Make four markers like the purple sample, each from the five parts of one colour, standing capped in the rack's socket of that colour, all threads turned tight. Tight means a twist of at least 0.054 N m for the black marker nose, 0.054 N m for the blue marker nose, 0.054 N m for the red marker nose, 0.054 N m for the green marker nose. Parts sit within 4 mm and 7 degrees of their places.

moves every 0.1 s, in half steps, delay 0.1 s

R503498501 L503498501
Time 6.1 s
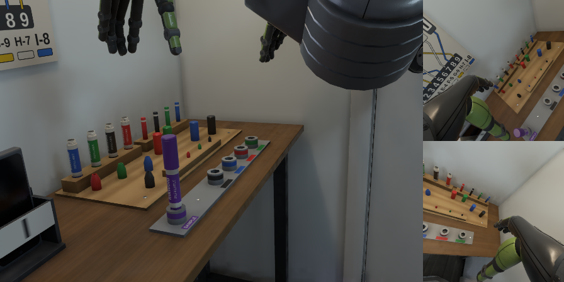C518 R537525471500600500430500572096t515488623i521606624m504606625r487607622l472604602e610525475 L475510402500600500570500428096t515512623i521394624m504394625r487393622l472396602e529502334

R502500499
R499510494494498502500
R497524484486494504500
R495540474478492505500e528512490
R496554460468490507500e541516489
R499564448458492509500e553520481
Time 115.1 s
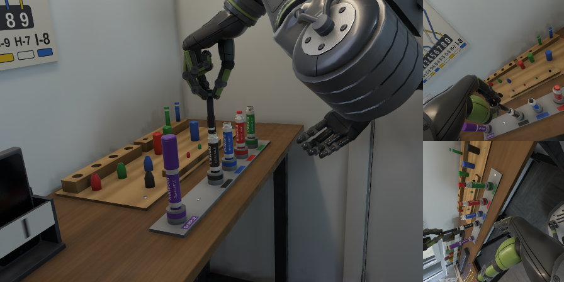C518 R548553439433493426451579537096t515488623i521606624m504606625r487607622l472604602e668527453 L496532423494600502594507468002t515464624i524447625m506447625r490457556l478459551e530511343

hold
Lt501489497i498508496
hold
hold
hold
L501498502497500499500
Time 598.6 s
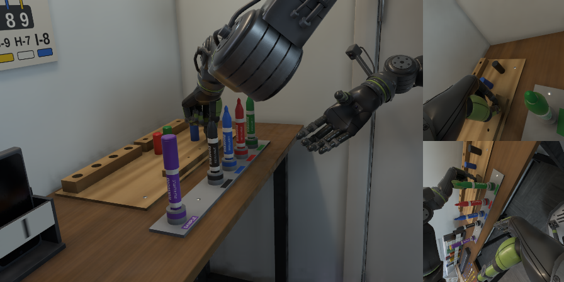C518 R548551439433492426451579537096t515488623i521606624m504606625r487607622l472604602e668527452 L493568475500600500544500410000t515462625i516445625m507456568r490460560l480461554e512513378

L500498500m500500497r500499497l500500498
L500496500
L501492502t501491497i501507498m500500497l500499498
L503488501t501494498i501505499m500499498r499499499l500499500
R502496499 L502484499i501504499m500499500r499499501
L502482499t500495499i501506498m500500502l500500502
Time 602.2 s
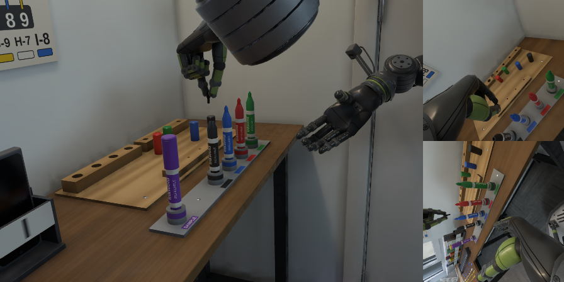C518 R548551439433492426451579537096t515488623i521606624m504606625r487607622l472604602e668527452 L495534439500600501577501436000t515462625i516444625m507456567r490459560l478460555e510495345

L505498456499490498500
L504500459498490501500
L504504463498492501500t501494498i500504499m500500501
L505508467500492500500
L505510472500492500500
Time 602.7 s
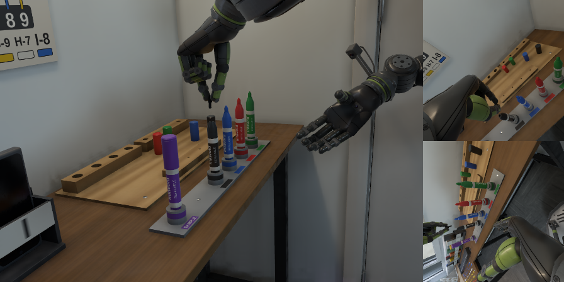C518 R548551439433492426451579537096t515488623i521606624m504606625r487607622l472604602e668527452 L496534428500600500582500442000t515462625i516444626m507456568r490459560l478460555e511487337

L505512481500494500500
L502508490
hold
Lt501496499i501506498
hold
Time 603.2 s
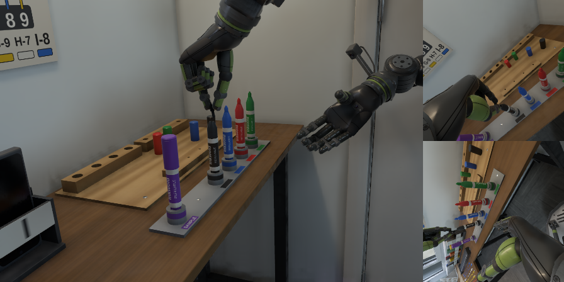C518 R548551439433492426451579537096t515488623i521606624m504606625r487607622l472604602e668527452 L497537423500600501584501446000t515461624i516443626m507456568r490459560l478460555e512483333

hold
L501500502502500504500
L501502502503500507500
L501502502503500507500
L503500501503500507500
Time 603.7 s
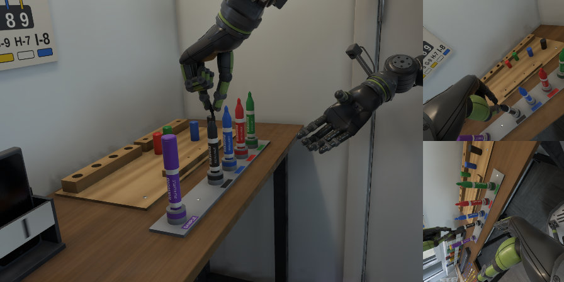C518 R548551439433493426451579537096t515488623i521606624m504606625r487607622l472604602e668527452 L496537423497600502584503446000t516462625i516444626m507456568r490459560l478460555e513484332

L503500501504500509500
L501500502504500509500
L501502502504500509500
L502502504503500507500
hold
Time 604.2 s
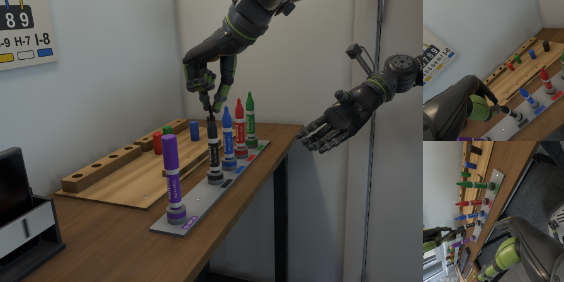C518 R548551439433492426451579537096t515488623i521606624m504606625r487607622l472604602e668527452 L496538423489599506583513446000t516462625i516444626m507456568r490459560l478460555e516486331

L501498502499500503500
hold
Lt499495498
hold
hold
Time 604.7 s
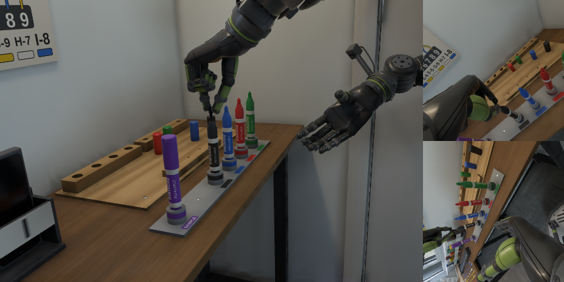C518 R548551439433492426451579537096t515488623i521606624m504606625r487607622l472604602e668527452 L496538423487599506583514446000t516462625i516444626m507456568r490459560l478460555e516486331

hold
hold
L501500502
L499502503
L499504503
